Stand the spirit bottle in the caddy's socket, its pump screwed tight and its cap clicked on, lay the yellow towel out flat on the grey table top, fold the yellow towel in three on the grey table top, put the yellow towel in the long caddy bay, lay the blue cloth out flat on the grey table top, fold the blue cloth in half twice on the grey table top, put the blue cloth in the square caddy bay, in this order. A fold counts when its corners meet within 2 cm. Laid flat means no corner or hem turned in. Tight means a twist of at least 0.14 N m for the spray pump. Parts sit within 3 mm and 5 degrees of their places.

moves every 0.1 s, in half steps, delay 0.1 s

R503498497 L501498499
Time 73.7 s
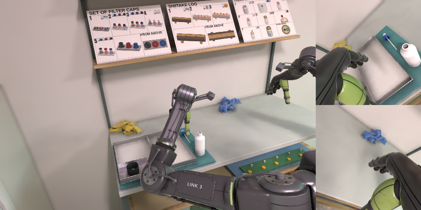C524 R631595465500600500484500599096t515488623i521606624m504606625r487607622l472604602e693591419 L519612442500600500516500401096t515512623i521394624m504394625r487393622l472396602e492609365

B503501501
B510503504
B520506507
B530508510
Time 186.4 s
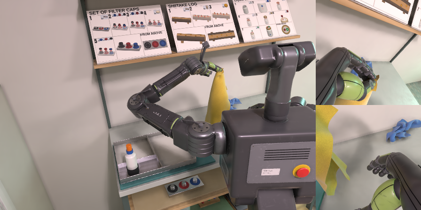C524 R610631486421561503504500600083t515497624i521595625m504596625r488597621l473595607e704629415 L575569505588543519521500402000t517454622i522445625m506445624r490457556l478458551e474585449

hold
hold
hold
hold
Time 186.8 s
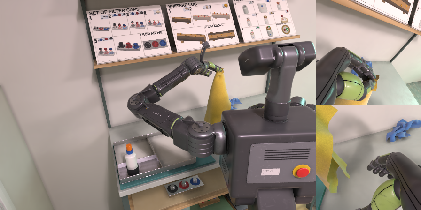C524 R610631486421561503504500600083t515497624i521595625m504596625r488597621l473595607e704629415 L575569505588543519521500402000t517454622i522445625m506445624r490457556l478458551e474585449

hold
hold
hold
hold
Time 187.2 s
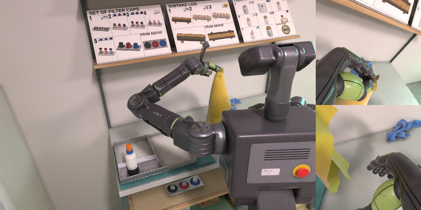C524 R610631486421561503504500600083t515497624i521595625m504596625r488597621l473595607e704629415 L575569505588543519521500402000t517454622i522445625m506445624r490457556l478458551e474585449

hold
hold
hold
hold
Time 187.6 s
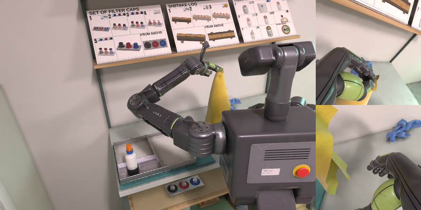C524 R610631486421561503504500600083t515497624i521595625m504596625r488597621l473595607e704629415 L575569505588543519521500402000t517454622i522445625m506445624r490457556l478458551e474585449

hold
hold
hold
hold
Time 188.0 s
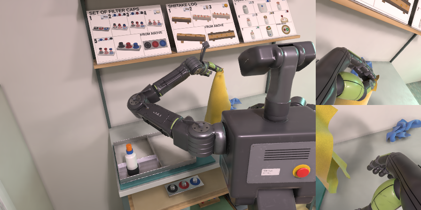C524 R610631486421561503504500600083t515497624i521595625m504596625r488597621l473595607e704629415 L575569505588543519521500402000t517454622i522445625m506445624r490457556l478458551e474585449

hold
hold
hold
hold
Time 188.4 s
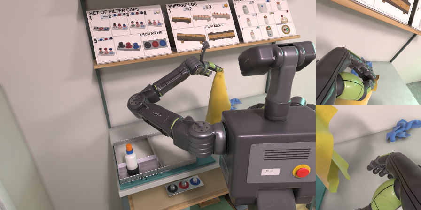C524 R610631486421561503504500600083t515497624i521595625m504596625r488597621l473595607e704629415 L575569505588543519521500402000t517454622i522445625m506445624r490457556l478458551e474585449

hold
hold
hold
hold
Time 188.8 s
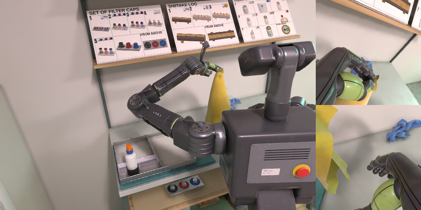C524 R610631486421561503504500600083t515497624i521595625m504596625r488597621l473595607e704629415 L575569505588543519521500402000t517454622i522445625m506445624r490457556l478458551e474585449

hold
hold
hold
hold
hold
